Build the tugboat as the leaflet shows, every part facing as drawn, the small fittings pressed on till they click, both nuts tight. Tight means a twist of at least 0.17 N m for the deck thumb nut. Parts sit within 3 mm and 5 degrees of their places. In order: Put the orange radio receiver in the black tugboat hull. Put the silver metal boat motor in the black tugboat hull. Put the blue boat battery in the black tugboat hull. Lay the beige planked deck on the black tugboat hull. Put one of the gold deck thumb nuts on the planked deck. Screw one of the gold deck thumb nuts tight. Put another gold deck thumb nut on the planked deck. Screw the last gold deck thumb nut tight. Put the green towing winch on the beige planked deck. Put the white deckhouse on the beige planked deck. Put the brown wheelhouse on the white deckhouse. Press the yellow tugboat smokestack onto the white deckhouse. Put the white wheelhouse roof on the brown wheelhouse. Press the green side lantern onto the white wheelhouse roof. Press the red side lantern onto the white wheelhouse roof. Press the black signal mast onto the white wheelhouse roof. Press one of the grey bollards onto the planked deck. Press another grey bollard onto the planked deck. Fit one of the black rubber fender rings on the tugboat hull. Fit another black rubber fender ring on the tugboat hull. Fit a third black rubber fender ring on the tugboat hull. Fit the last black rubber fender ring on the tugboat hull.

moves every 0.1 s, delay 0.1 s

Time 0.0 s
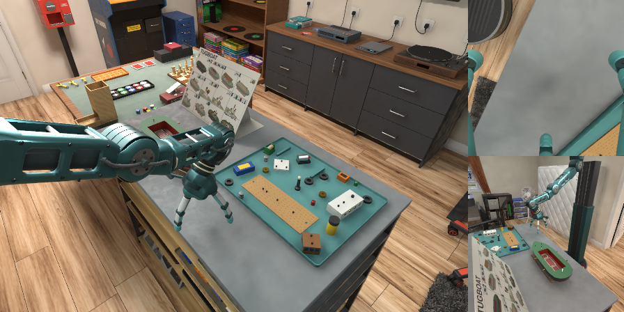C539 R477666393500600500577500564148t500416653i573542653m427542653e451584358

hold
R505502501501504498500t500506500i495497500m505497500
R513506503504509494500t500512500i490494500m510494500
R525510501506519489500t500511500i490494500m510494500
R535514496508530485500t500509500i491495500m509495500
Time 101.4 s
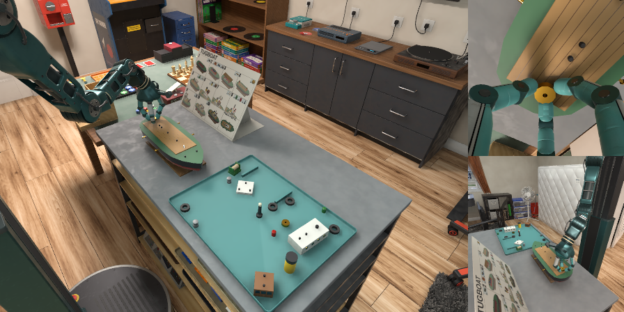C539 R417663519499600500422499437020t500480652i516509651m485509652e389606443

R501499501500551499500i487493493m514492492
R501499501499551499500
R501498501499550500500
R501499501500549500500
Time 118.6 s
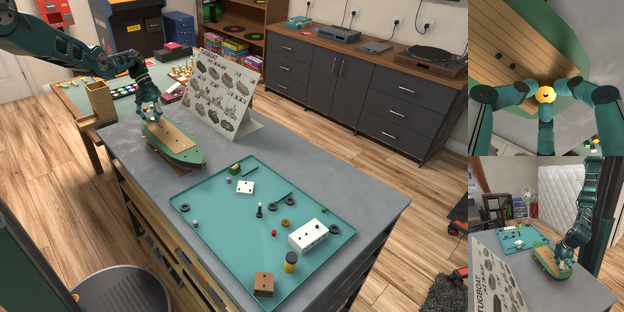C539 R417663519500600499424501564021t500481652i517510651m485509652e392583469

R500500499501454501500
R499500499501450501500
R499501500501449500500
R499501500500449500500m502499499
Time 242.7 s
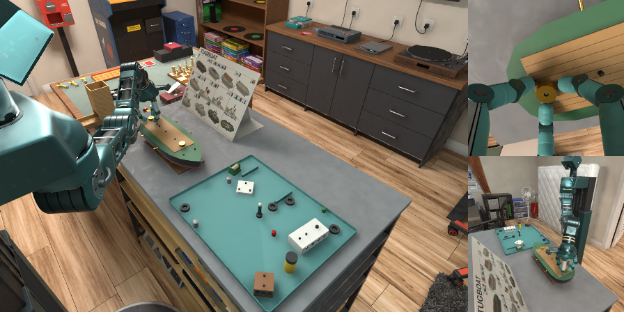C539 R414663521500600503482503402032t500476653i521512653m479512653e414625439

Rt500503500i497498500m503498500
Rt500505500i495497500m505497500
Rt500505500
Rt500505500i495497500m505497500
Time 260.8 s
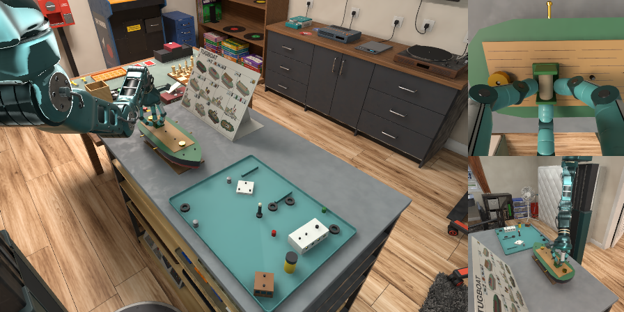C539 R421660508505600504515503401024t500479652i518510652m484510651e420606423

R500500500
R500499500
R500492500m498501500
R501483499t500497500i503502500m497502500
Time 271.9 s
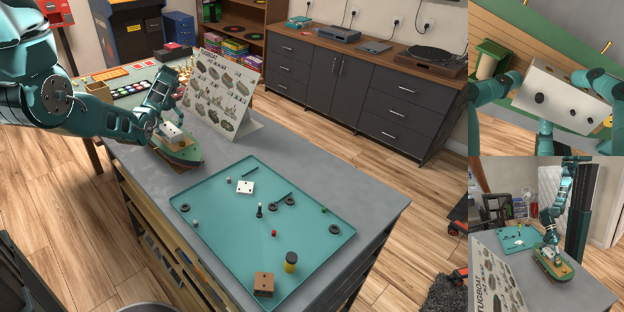C539 R435660496500600500563500422065t500461652i536521652m464521652e432610419

Ri505503500m495503500
Rt500496500
R500499500
R500492500i500500501
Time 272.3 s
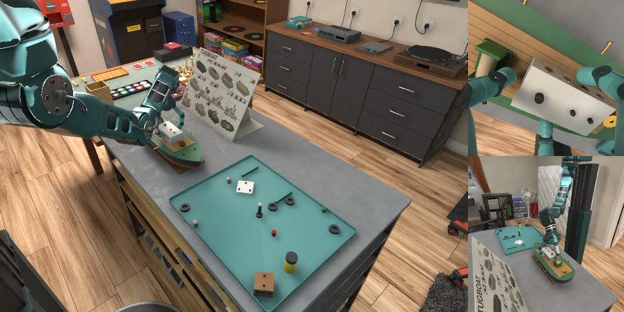C539 R435660496500600500563500422079t500453652i542524652m458524652e432610419

R500482500
R500468500500502500500
R502460496500504500500t500502500i498499500m502499500
R513468478500509500500t500505501i496497500m504498501
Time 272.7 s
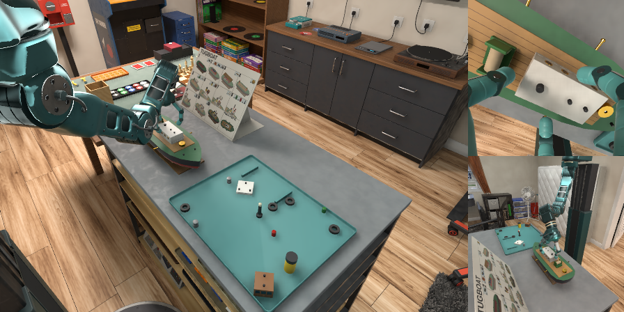C539 R435653496500600500562500422080t500452652i542524653m458524652e432609419

R525485457499513500500
R532498444499514500500t500505500i496497500m504498500
R533503441499514500500t500502500
R534506441499514500500t500506498i492495498m508495498
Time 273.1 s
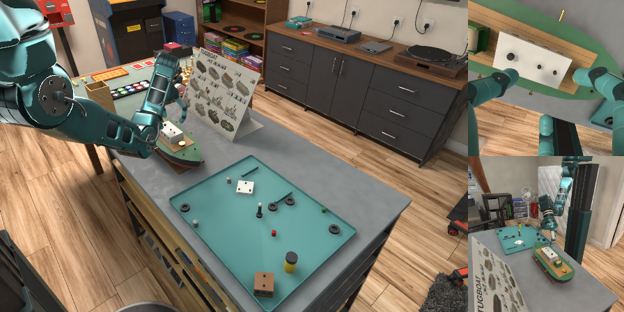C539 R443644482500600501549501413071t500457653i538522653m462522653e435617410

R533507441499514500500t500502500i498499500m502499500
R533507441499514500500t500506499i492496498m508496499
R534507441499514500500t500498501i502501501m498501501
R534507441499514500500
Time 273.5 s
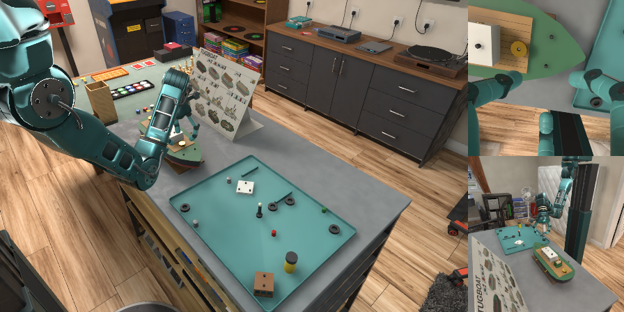C539 R458647455500600501529501404058t500462652i532518652m468519652e438629388

R534506441498513500500
R533506441498513500500
R533506441499514500500
R533507441499514500500
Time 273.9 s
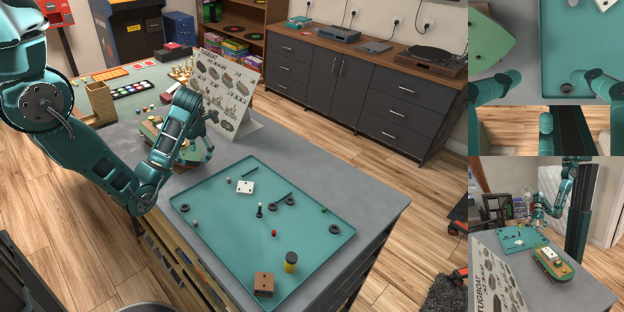C539 R470648433500600501512501401064t500459653i535520653m465520653e438633378

R534507441499514500500
R534506441499513500500
R534506441499514500500
R534506441499514499500
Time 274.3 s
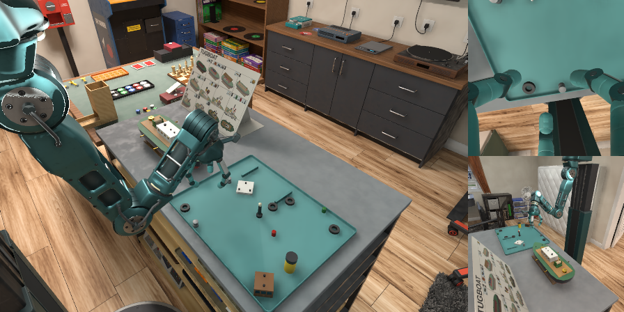C539 R483651409499600501492501400064t500459653i535520653m465520653e437635366

R534506441499514499500
R533506441499513500500
R534506441499513500500
R534506441499514500500
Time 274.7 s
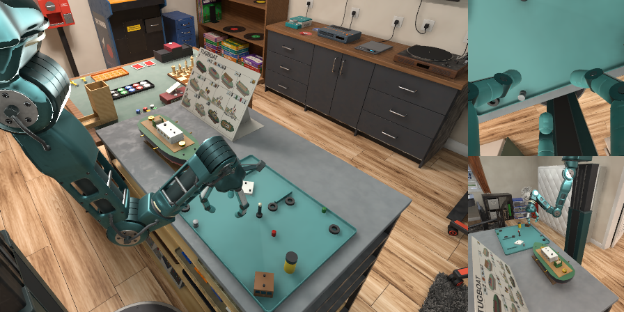C539 R498653381499600501471501404064t500459653i535520653m465520653e442635358

R534506441498514500500
R534506441498514499500
R533508443499514499500
R526520454499514500500
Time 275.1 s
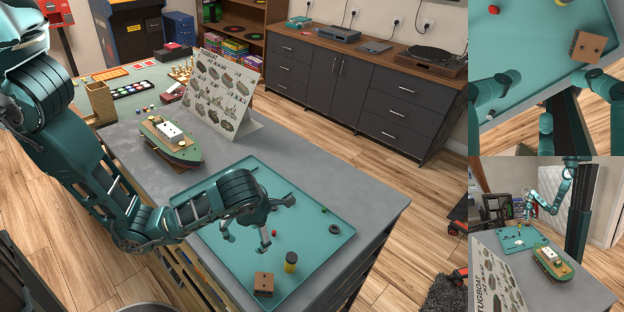C539 R510655360499600500454500411064t500459653i535520653m465520653e447633352

R518532468499513500500
R509533484499509499500
R503525494499505499500
R500514500
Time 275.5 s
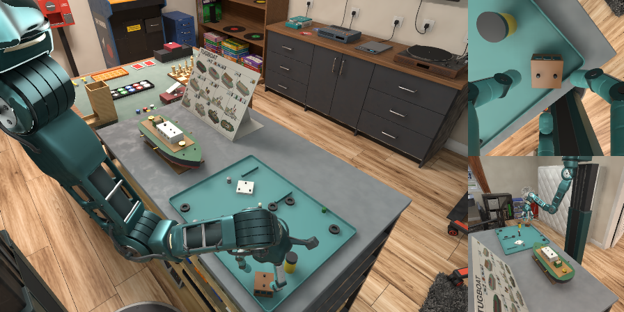C539 R518665346499600500440500420064t500459653i535520653m465520653e449632348

hold
R500501500
hold
R501501500
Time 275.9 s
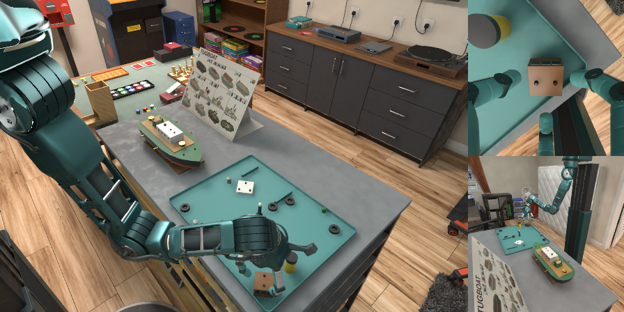C539 R518669346500600500438500421064t500459653i535520653m465520653e447633349

R500505500
R500509500
R500515500
R501519500
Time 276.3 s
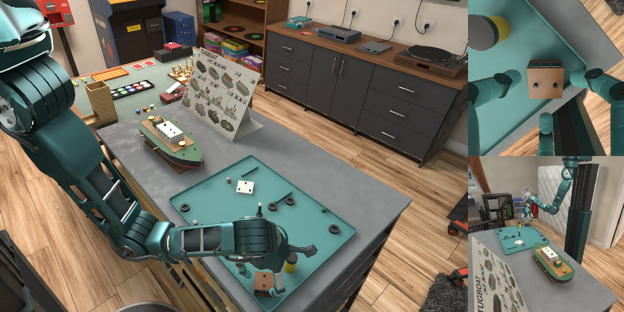C539 R518671345500600500438500421064t500459653i535520653m465520653e447633349

R500518500500500499500
R500513500
R500507500
hold
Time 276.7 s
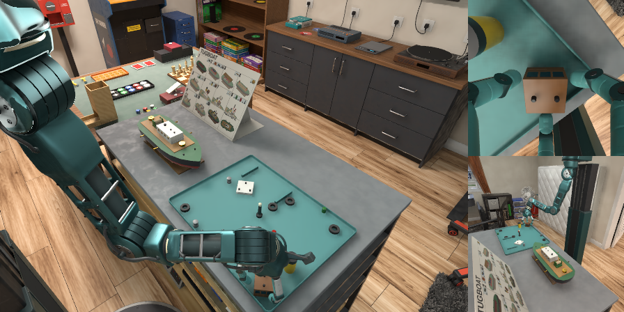C539 R518678345500600500438500421064t500459653i535520653m465520653e445634349

hold
Rt500503500i497498500m503499500
Rt500505500i495497500m504497500
Rt500505500
Rt500505500i495497500m504497500
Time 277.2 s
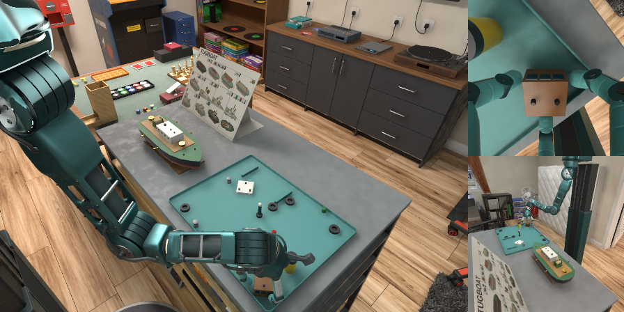C539 R518678345500600500438500421058t500462653i532518653m468519653e445634349

Rt500501500i499500500m504497500
Rt500503499i495497499m504498499
Rt500509497i489493496m509495497
Rt500514496i482490493m514492494
Rt500514496m515492494
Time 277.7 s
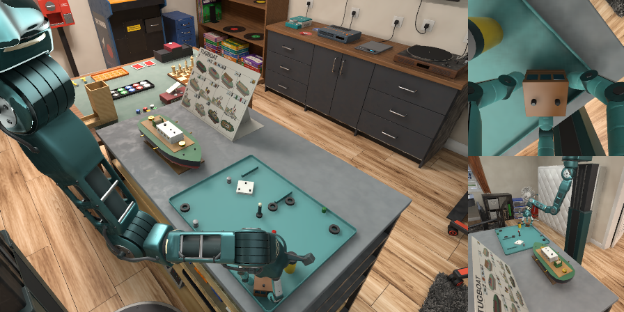C539 R518678345500600500438500421052t500464652i530517653m471517652e445634349

hold
hold
R500492500
R498484503500499500500m513493495
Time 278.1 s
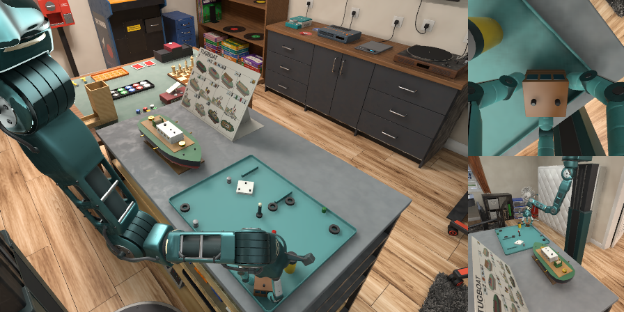C539 R518678345500600500438500421050t500465652i529517652m473516651e445634349

R491480518500496500500
R481482535500494500500
R473485549500492500500
R469487556501491500500
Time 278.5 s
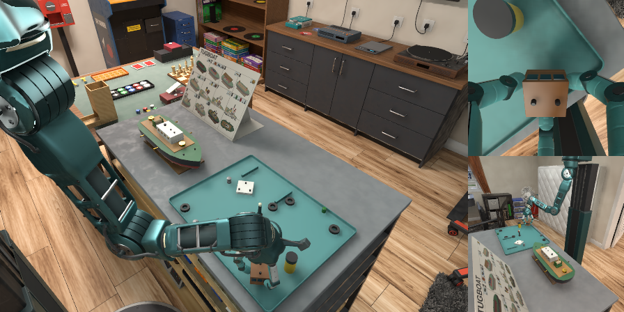C539 R513670355501600500443500418050t500465652i529517652m473516651e440635353

R468488558501490500500
R468489557501490500500
R469489557500491501500
R469489558501491501500
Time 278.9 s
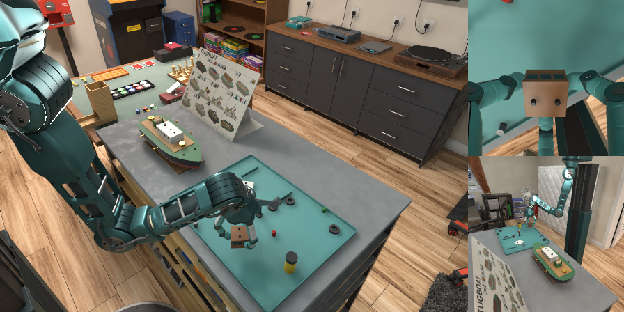C539 R502666376501600500454500411050t500465652i529517652m473516651e433637357

R469488558501491500500i484489494m512493496
R469488558501491500500i484489494
R469488558501490500500i484489494
R469488558501490501500i484489494
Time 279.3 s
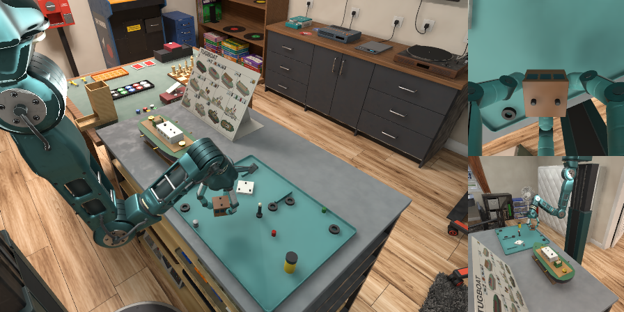C539 R489661400501600500466500406050t500465652i529517652m473516651e430637361

R469488558501491501500i484489494
R469489558501491500500i484489494
R469488559501490500500i484489494
R468488559501490500500i484489493
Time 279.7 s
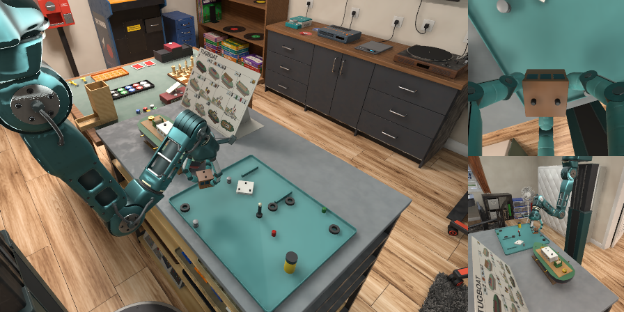C539 R476656424501600500479500402050t500465652i529517652m473516651e432636369

R468488558501491500500i484489493
R469488558501491501500i484488493
R469488558501491501500i484488494
R469488558501491500500i485488494
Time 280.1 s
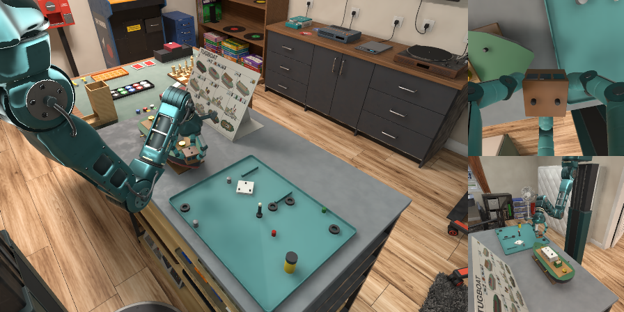C539 R463652449501600500493500400049t500465652i529517652m473516651e435632384

R469488558501491500500i485488494
R469488557501490500500i485488493
R471489554501491500500i485488493
R474491548501492500500i485488493
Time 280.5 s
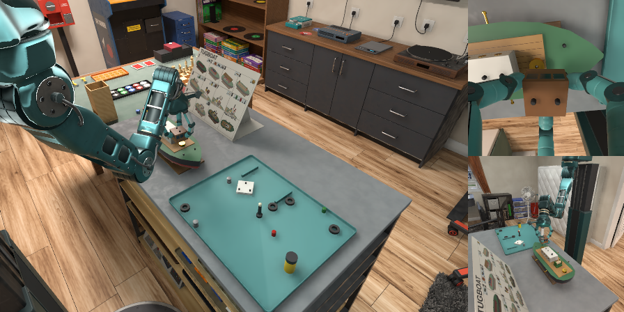C539 R450647473501600500507500400049t500465652i529517652m473515651e434624402

R484500531502494500500i485488494
R494510514502496500500i485488494
R500510502i485488494
R501504499i485488494
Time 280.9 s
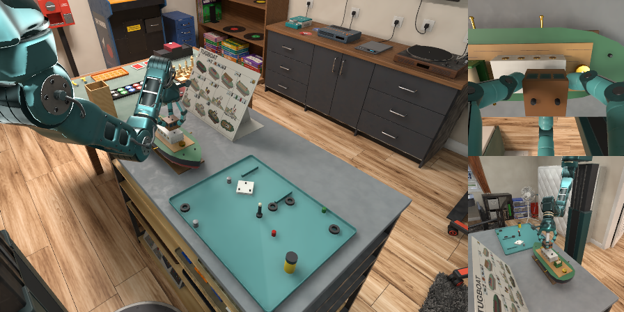C539 R443647487501600501516501401049t500465652i529517652m473515651e431617411

Ri485487494
Ri485487494
Ri485487494
R500504500i485487494
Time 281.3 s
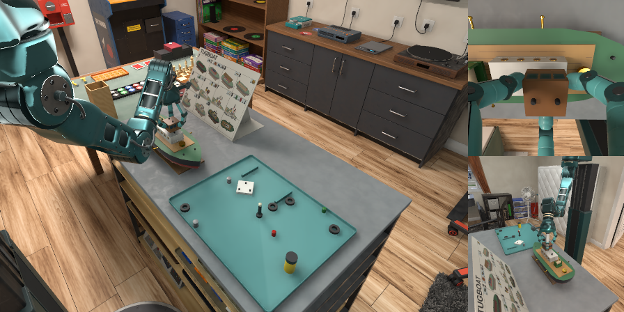C539 R443648487501600502516502401049t500465652i529517652m473515651e431618410

R500508500500500501500i485487494m511494497
R500510499i485487494
R501508499i485487493
R500505500i485487493
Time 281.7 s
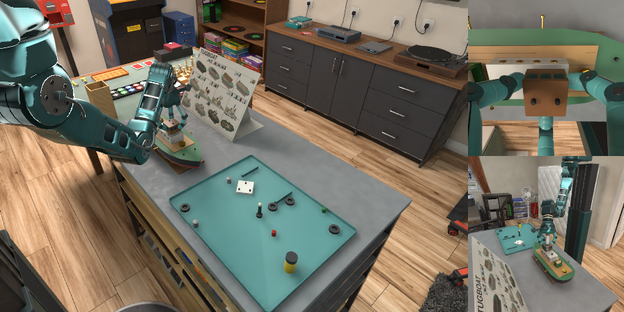C539 R443651487500600502516502401049t500465652i529517652m473515652e431619409

Rt500514495i485487493
Ri485487493
Ri485487493
Rt500510497i489490495m508495497
Rt500503499i496496499m503498499
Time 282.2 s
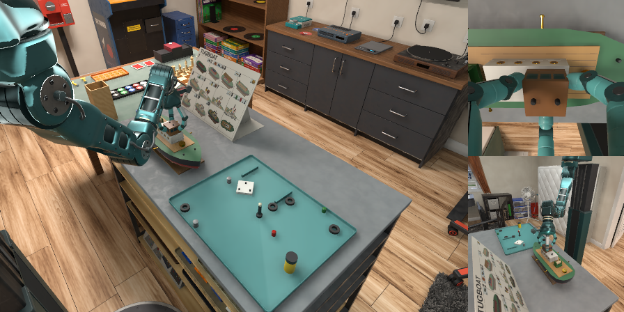C539 R443652487500600502516502401051t500465652i530517652m473516652e431619409

Rt500499500i501500500m499500500
Rt500499500m499501500
Rt500498500i501501500m498501500
Rt500498500i502501500m498501500
Rt500494500i505503500m494504500
Rt500493500i507504500m491505500
Rt500495500
Ri503502500
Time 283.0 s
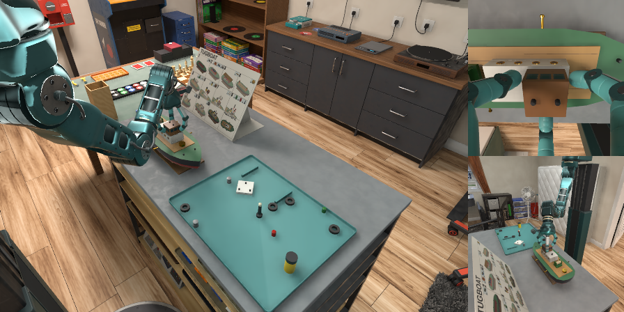C539 R443652487500600502516502401063t500458652i535520652m467519652e431619409

R500498500
R500491500
R501482499t500502500i498499500m502499500
R504472495500503500500t500508500i493496500m507496500
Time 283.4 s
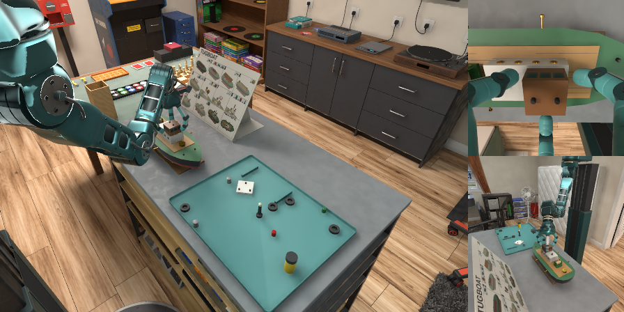C539 R443651487500600502516502401070t500456652i538522652m463522652e431619409

R510468488500507500500t500511500i490494500m510494500
R522481471500511500500t500511500i490494500m510494500
R534498455499514500500m506497500
R541509445499516500500t500504499i495497499m504498499
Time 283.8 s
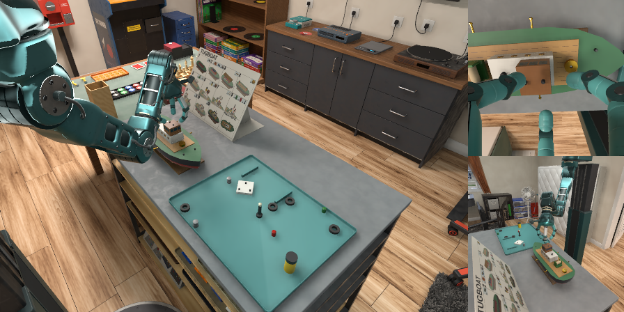C539 R447640481501600503507503400051t500466652i529517652m471517652e433619409

R542509444499517500500t500501500i499500500m501500500
R542510444499517500500i499500500
R541510445499517500500t500505499i494496498m506496498
R541510445499517500500t500501501i499500501m500500501
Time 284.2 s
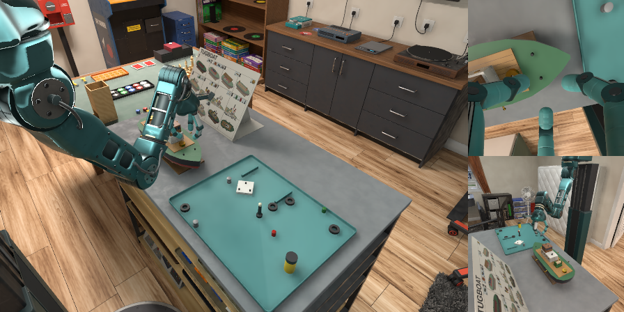C539 R464643458501600502484502401043t500470652i526515652m474515652e437627394

R541510444499517500500t500501500i499499500m501500500
R542510444499516500500t500505498i494496498m506497498
R542510445499516500500t500501500i499499500m501500500
R541509445499517500500t500505499i494496498m506497498
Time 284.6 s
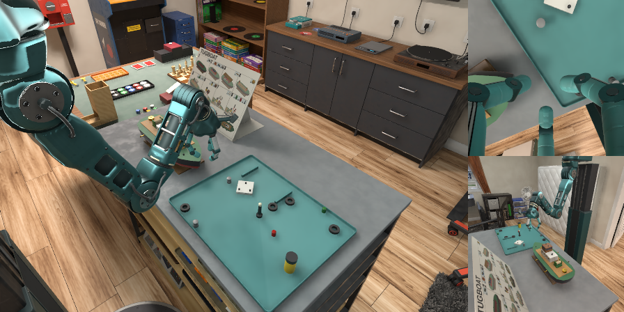C539 R481647435501600502460502408037t500473652i523513651m476514651e440632380

R541509445499517500500t500498502i504502502m497501502
R541509445499516500500
R541510445498516500500
R541510445499517500500
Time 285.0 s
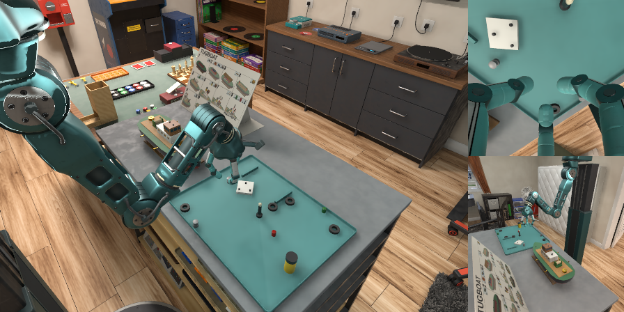C539 R497651412500600502440501420034t500474652i522512652m478513652e442634370

R542509446499517500500
R542509446499517500500
R542509445499516499500
R542508445499516499500
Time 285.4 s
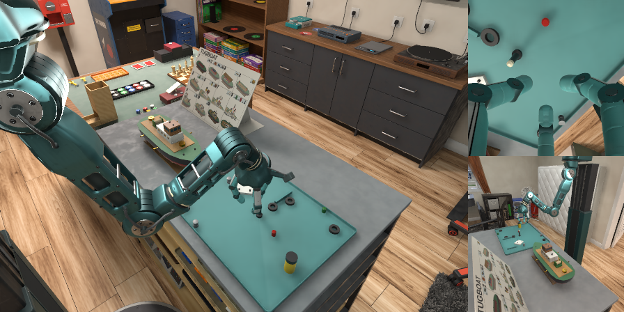C539 R516655386499600501420500440037t500473653i523514652m476514652e449632362

R541509446499516499500
R540509448499516499500
R535510454499515500500
R522514471499511500500
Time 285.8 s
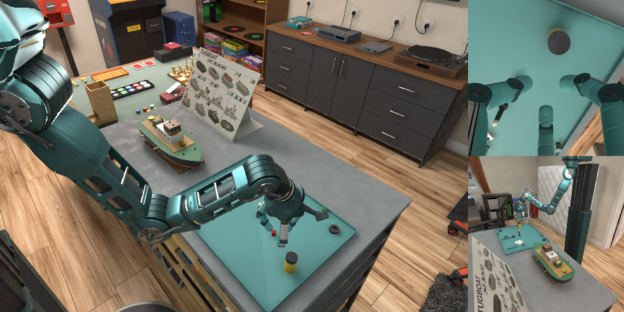C539 R531659366500600501410500457037t500473653i523514652m476514652e456630357

R509517489499506499500
R501512499
R500504501500501499500
hold
